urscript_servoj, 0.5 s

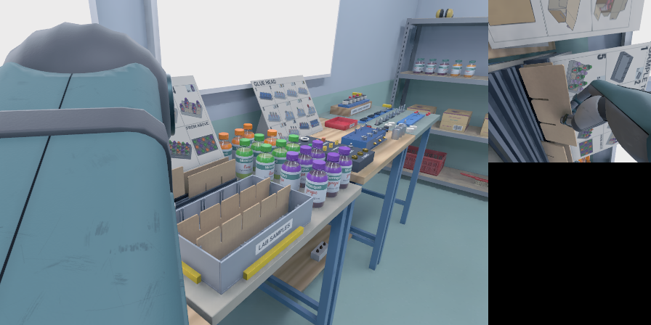R joints 83 61 55 8 -51, 136 -818 85, -42 -49 -77, 71 -70 6, 0, tips 15 41 124, 21 53 125, 3 53 125. Torso joints 610. Base. Camera 36 -110 412, -17 -91 -37, -99 17 3
servoj([1.4570, 1.0712, 0.9650, 0.1453, -0.8953])
rq_move(255)
set_thumb([0.015, 0.041, 0.124])
set_index([0.021, 0.053, 0.125])
set_middle([0.003, 0.053, 0.125])
set_torso([0.610])
set_base([0.000, 0.000, 0.0000])

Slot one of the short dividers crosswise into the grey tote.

servoj([1.4579, 1.0020, 0.9518, 0.2279, -0.8955])
set_thumb([0.019, 0.071, 0.108])
set_index([0.019, 0.033, 0.115])
set_middle([0.005, 0.044, 0.120])
set_base([0.000, 0.000, -0.0001])
